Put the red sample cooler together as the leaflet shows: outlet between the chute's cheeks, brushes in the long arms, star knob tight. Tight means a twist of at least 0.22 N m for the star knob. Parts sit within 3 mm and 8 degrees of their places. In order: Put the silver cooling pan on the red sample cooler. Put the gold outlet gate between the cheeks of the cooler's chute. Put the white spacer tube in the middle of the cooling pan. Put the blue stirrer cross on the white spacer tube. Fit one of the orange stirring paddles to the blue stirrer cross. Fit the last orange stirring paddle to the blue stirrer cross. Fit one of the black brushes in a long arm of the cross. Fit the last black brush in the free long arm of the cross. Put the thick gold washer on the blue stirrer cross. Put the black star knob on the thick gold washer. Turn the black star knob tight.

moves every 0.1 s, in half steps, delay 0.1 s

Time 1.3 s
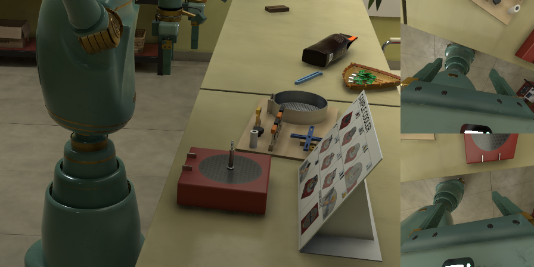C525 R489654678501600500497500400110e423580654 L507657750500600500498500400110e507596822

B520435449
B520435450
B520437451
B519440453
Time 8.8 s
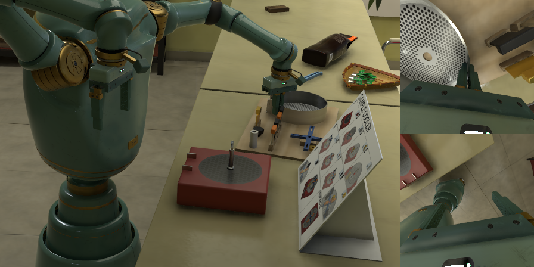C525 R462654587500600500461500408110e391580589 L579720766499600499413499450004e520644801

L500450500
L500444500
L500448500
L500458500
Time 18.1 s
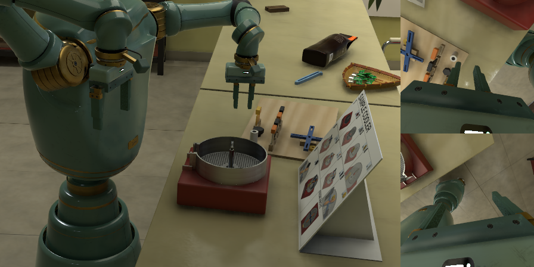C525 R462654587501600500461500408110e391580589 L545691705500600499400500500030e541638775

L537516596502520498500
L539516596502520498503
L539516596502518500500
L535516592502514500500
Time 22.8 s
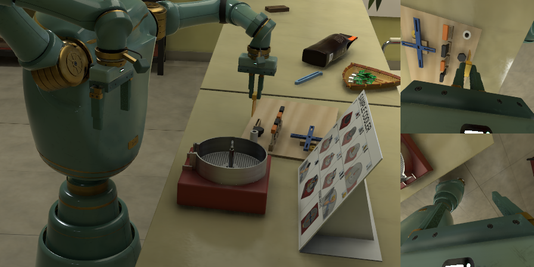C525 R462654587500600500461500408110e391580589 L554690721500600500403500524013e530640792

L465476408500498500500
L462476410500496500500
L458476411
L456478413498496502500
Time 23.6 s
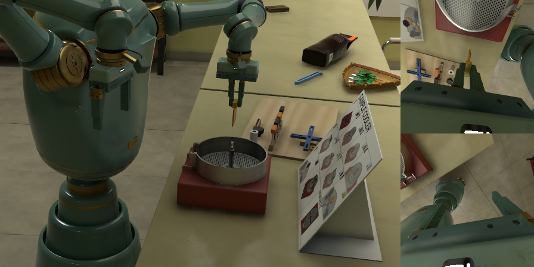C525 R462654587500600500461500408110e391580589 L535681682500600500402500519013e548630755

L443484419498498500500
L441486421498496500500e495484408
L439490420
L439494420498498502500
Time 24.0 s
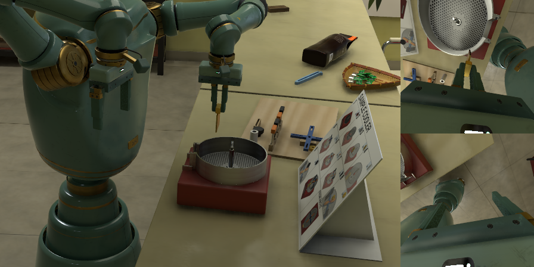C525 R462654587500600500461500408110e391580589 L522678664501600501401501516013e548624733

L440500425
L447508434
L464518454498498500500
L481522475
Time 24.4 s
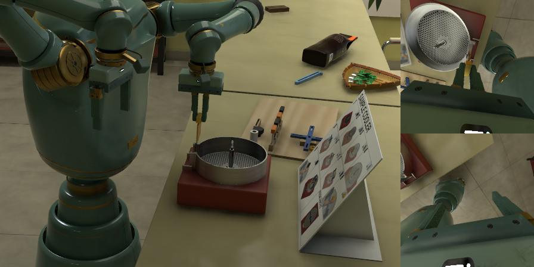C525 R462654587500600500461500408110e391580589 L510679648500600501401500515013e543622714

L493512491
hold
L500500500
hold
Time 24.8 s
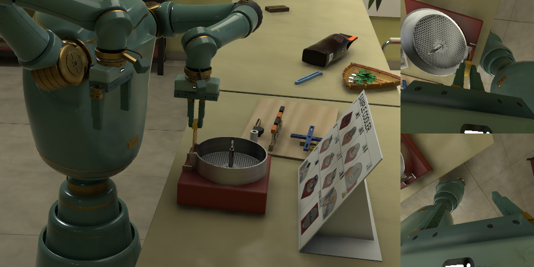C525 R462654587501600500461500408110e391580589 L509682646500600500401500514013e542624710

hold
hold
L500498502
hold
L500498502
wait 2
L500504500
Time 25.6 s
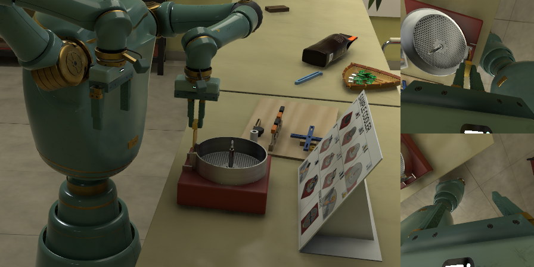C525 R462654587501600500461500408110e391580589 L509682646500600500401500514013e542624710

L498510500500502500500
L498510502
L500506502
L502504500
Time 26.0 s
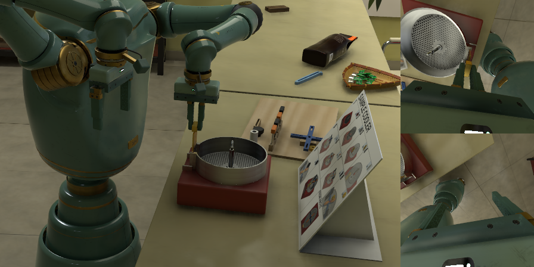C525 R462654587501600500461500408110e391580589 L509683646500600500401500515013e542625710

hold
L498500500
L496500501
hold
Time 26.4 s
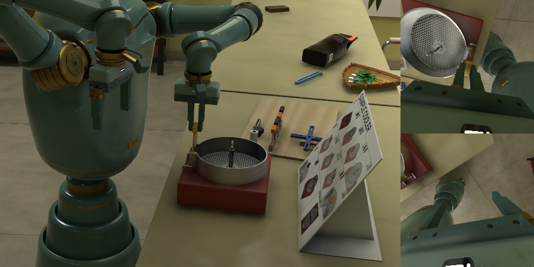C525 R462654587501600500461500408110e391580589 L509684646500600500401500515013e542626710

L500502502
hold
L500500500
hold
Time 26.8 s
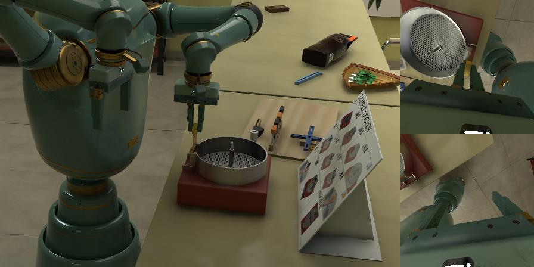C525 R462654587501600500461500408110e391580589 L509685646500600500401500515013e542626710

hold
L500516500
L500532500e504532499
L500536500
L500534500
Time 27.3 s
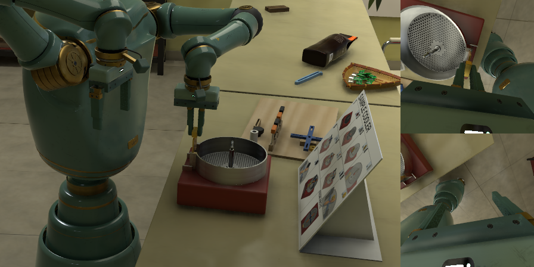C525 R462654587501600500461500408110e391580589 L509688646500600500401500515013e543629709

L500528500
L500520500
L500510500
hold
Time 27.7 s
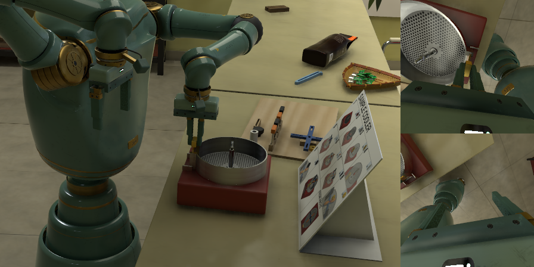C525 R462654587501600500461500408110e391580589 L509695646500600500401500515013e543634709

hold
L500502500500500500514
hold
hold
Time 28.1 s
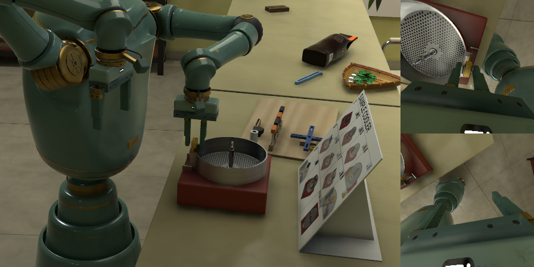C525 R462654587501600500461500408110e391580589 L509695646500600500401500515027e543635709

hold
L500486502
L501464504
L513458522500500500505
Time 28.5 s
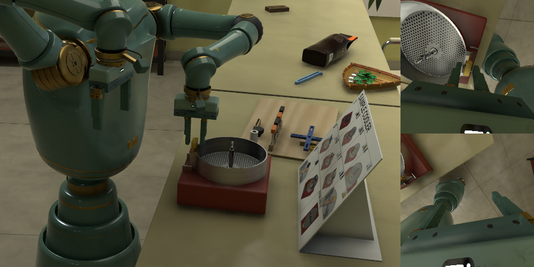C525 R462654587501600500461500408110e391580589 L509693646500600500401500515027e543634709

L533468549500502500500
L551486570
L557502579500504500500e525516593
L559512581
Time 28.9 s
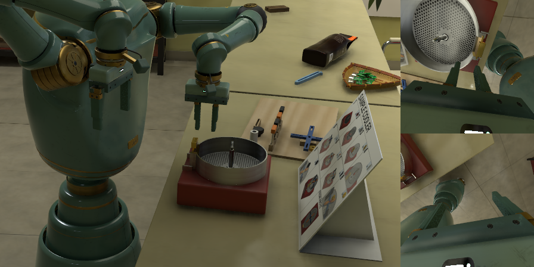C525 R462654587501600500461500408110e391580589 L517688658500600499401501516032e546629721

L559516581502504500500
L559518581502506500500
L559520583502506500505
L559522583502504500504
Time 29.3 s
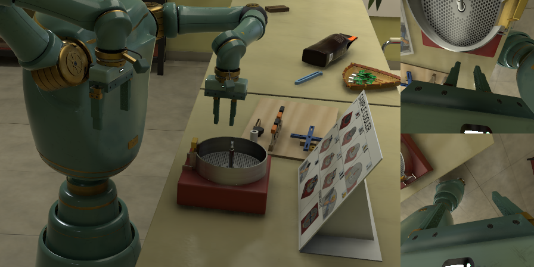C525 R462654587501600500461500408110e391580589 L530691675500600499402500520032e549634743

L559522579502504500500
L558524577500504498500
L557526579500504498500
L556528577502504500503
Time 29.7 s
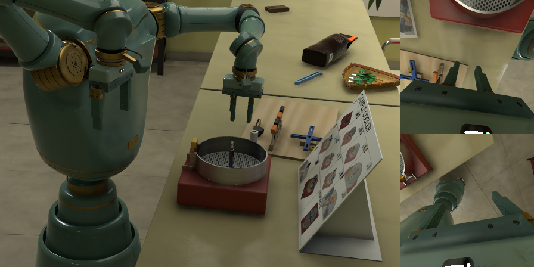C525 R462654587501600500461500408110e391580589 L544697693500600499403500524036e546640763

L552530572
L540530556500502498500
L525528536
L512520518
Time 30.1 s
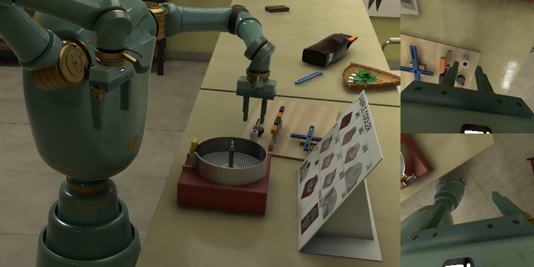C525 R462654587501600500461500408110e391580589 L553703706500600499403500525039e540644777

L505508507
hold
hold
hold
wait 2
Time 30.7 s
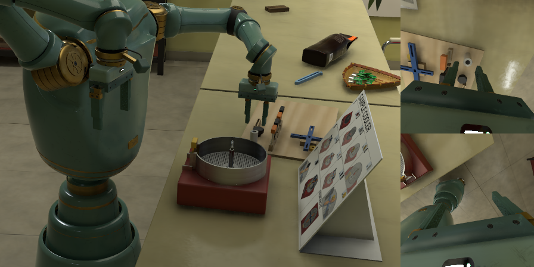C525 R462654587501600500461500408110e391580589 L555705709500600499403500526039e539646779

L498500498
hold
hold
hold
L498514502
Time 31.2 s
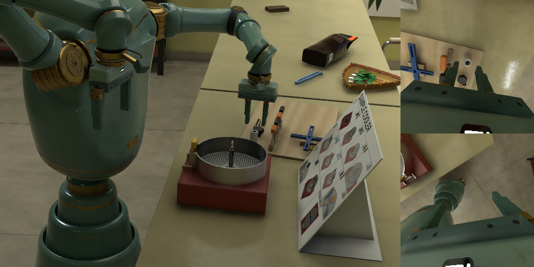C525 R462654587501600500461500408110e391580589 L555705708500600499403501526039e539646779

L498530502
L498538502
L498540502
L498534500
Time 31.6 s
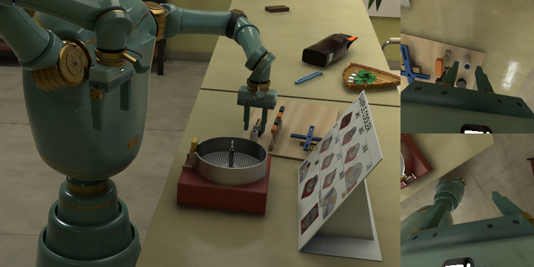C525 R462654587501600500461500408110e391580589 L555712708500600500403500526039e539649779

L500524500
L500512500
hold
hold
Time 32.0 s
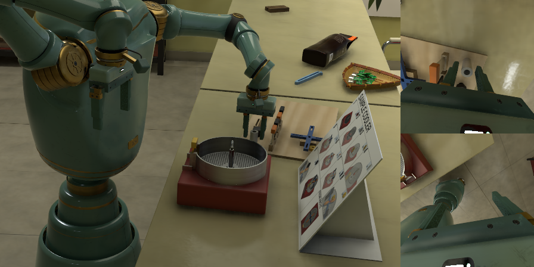C525 R462654587501600500461500408110e391580589 L554717708500600499403500526039e539652778

L500500502500500500461
hold
hold
hold
L500494500
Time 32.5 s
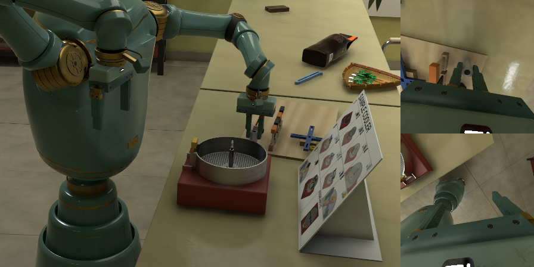C525 R462654587501600500461500408110e391580589 L554717709500600499403500526023e538652778

L498478500
L498462500
L500460500
L500466500
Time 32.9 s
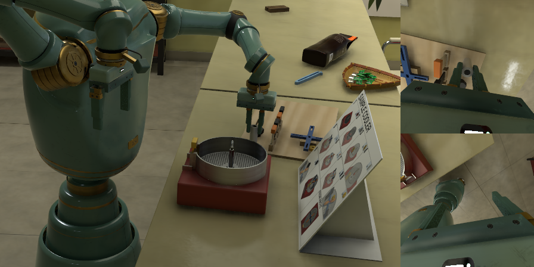C525 R462654587501600500461500408110e391580589 L554711709500600499403501526023e539649779

L498480500
hold
hold
hold
L496484485
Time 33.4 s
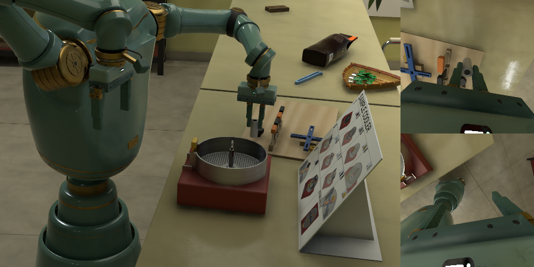C525 R462654587501600500461500408110e391580589 L554708708500600499403500526023e539647779

L490464468
L481452447500498500500
L476446428500496500500
L473446417500496500500
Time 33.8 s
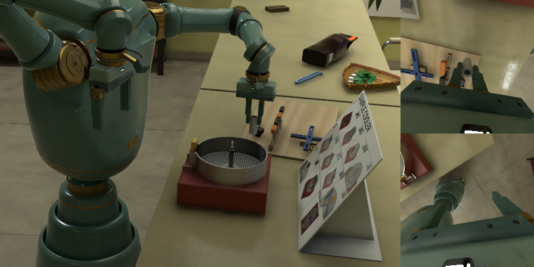C525 R462654587501600500461500408110e391580589 L553703704500600499403500525023e542644773

L472448415500496502500
L472450415500494502500
L472454413500494500500e515468411
L472460411498496500500e509474410
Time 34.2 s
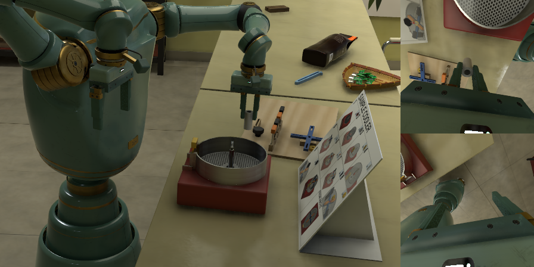C525 R462654587500600500461500408110e391580589 L546690683500600500402500521023e548636755

L471464409498496500500e503474409
L469470407498494500500
L469476407
L468480411498496500500
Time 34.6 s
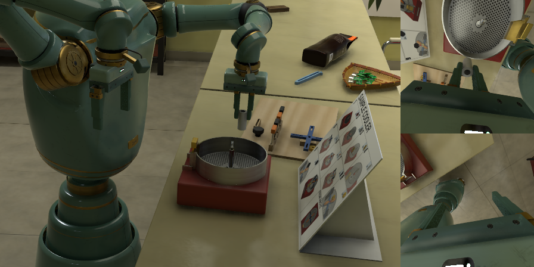C525 R462654587500600500461500408110e391580589 L541683665500600500402500518023e549629734

L473484417
L481494437498498500500
L486504460
L492506483
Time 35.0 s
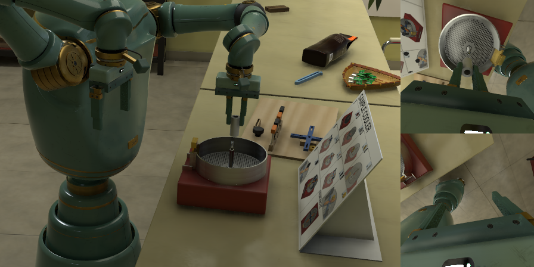C525 R462654587500600500461500408110e391580589 L534679645500600500401500515023e545626716

hold
hold
hold
L502516500
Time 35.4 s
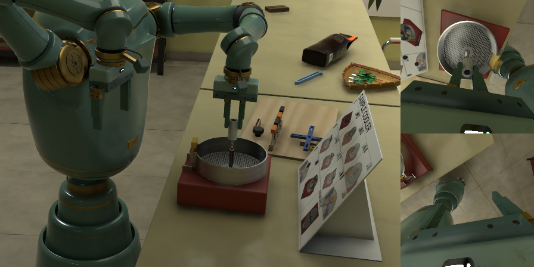C525 R462654587501600500461500408110e391580589 L533680643500600499401500515023e544627714

L502532498
L502534498
L500530500
L498530502
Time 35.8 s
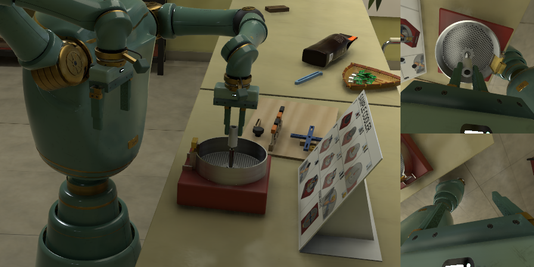C525 R462654587501600500461500408110e391580589 L534685642500600499401500515023e544630714

L500534500
L500544500
L500552502
L500544502
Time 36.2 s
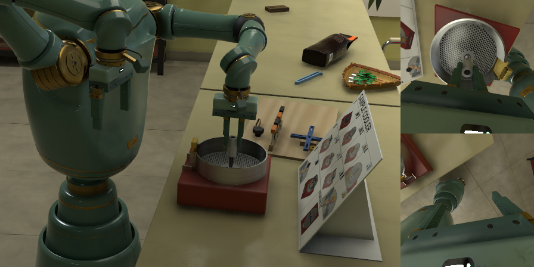C525 R462654587501600500461500408110e391580589 L533693642500600499401500515023e545636714

L500530500
L500516500
hold
hold
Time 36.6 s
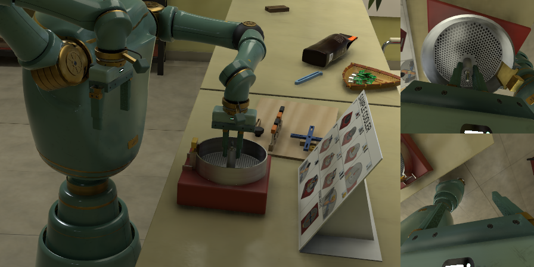C525 R462654587501600500461500408110e391580589 L533701642500600499401500515023e545641714

L500500500500500500514
hold
hold
hold
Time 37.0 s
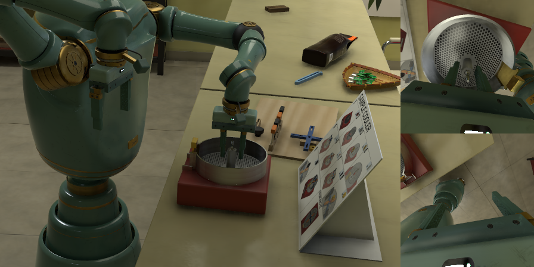C525 R462654587500600500461500408110e391580589 L534701642500600499401500515037e545641714

L500486502
L500466502
L503442505e501468504
L512422514
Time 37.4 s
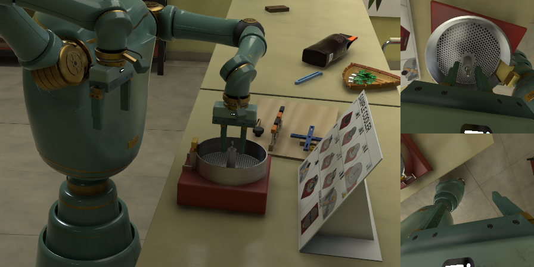C525 R462654587501600500461500408110e391580589 L534696643500600499401500515037e545638714

L528428532500502500500
L549456553
L563484570502502500503
L566502576502504500500
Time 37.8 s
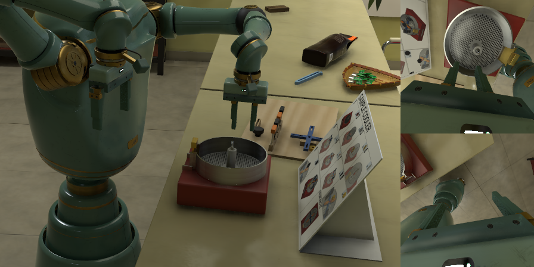C525 R462654587501600500461500408110e391580589 L542683651500600499401500516038e547631722

L566510576500504500495
L566514576
L566514574502502500500
L566514574502504500500
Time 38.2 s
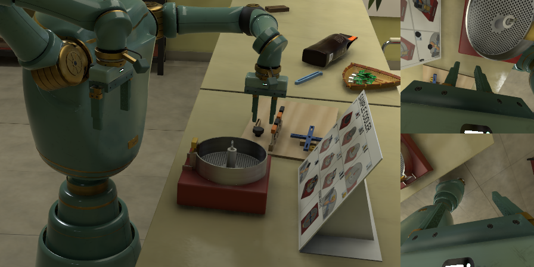C525 R462654587501600500461500408110e391580589 L557686668500600499402500518035e549634738

L568514574500504498500
L568516574500504498500
L568518574500504500503
L566520574
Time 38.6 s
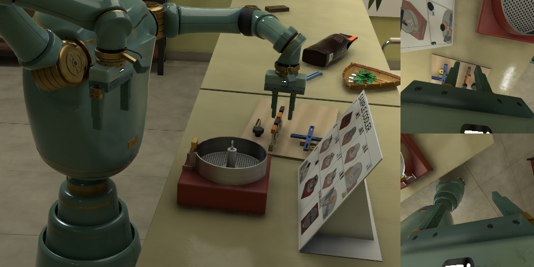C525 R462654587501600500461500408110e391580589 L572689685500600499402500522035e549638752

L566520574502502498496
L566522574502504498500
L564526572500504498495
L561534569
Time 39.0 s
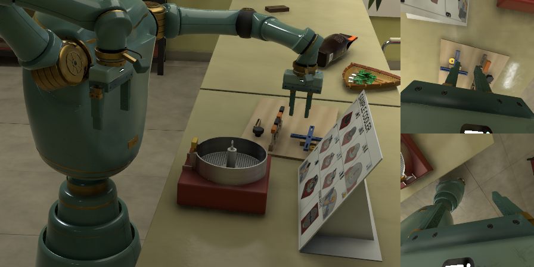C525 R462654587501600500461500408110e391580589 L587694701499600500403500524033e547642760

L550550558
L535568537500502500500
L520568519
L507552505
